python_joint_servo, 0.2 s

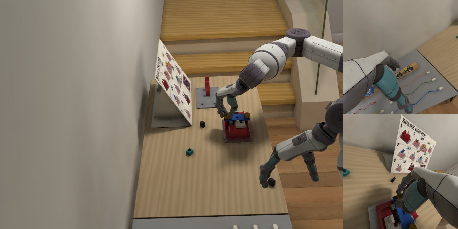R joints 125 58 -85 117 54 -101 98, 739 -306 96, 1 0 -100, 72 -70 0, 14, tips 22 37 152, 34 72 155, 8 71 154. L joints 97 64 -11 117 74 -114 32, 614 432 350, 0 0 -100, -100 0 0, 119, tips 21 14 152, 30 -130 154, 6 -130 154. Torso joints 286. Base. Camera 872 1468 1257, 5 -84 -54, -100 -2 -7
right.servo_j([2.173, 1.014, -1.486, 2.041, 0.945, -1.756, 1.719])
right.gripper.move(0.014)
right.move_thumb(0.022, 0.037, 0.152)
right.move_index(0.034, 0.072, 0.155)
right.move_middle(0.008, 0.071, 0.154)
left.servo_j([1.691, 1.111, -0.193, 2.038, 1.291, -1.982, 0.550])
left.gripper.move(0.119)
left.move_thumb(0.021, 0.014, 0.152)
left.move_index(0.030, -0.130, 0.154)
left.move_middle(0.006, -0.130, 0.154)
torso.move(0.286)
base.move(0.000, 0.000, 0.000)

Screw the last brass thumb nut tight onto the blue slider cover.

right.servo_j([2.165, 0.977, -1.479, 2.018, 0.960, -1.850, 1.832])
right.gripper.move(0.000)
right.move_thumb(0.025, 0.063, 0.142)
right.move_index(0.031, 0.055, 0.148)
right.move_middle(0.008, 0.056, 0.147)
left.servo_j([1.690, 1.112, -0.191, 2.038, 1.293, -1.981, 0.550])
